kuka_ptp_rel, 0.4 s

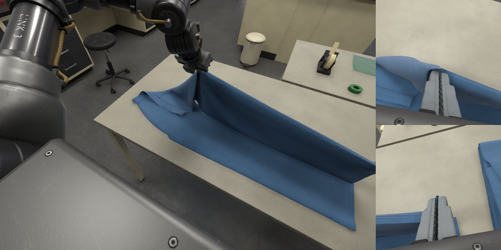R joints 97 63 -118 127 -29 -55 -53, 573 -348 177, 83 0 -56, 0 -100 0, 3. L joints 115 39 -118 110 -59 -20 -22, 629 279 240, 59 0 -81, 0 -100 0, 2. Torso joints 736. Base. Head 30 52. Camera 116 38 625, 53 31 -79, 50 -87 0

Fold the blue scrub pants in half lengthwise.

R: PTP_REL {A1 -3.89, A2 2.90, A3 0.24, A4 3.71, A5 5.70, A6 -3.82, A7 -5.51}
R: GRIP(3.3)
L: PTP_REL {A1 -0.56, A2 0.56, A3 -0.17, A4 4.38, A5 -2.54, A6 1.33, A7 3.76}
L: GRIP(0.0)
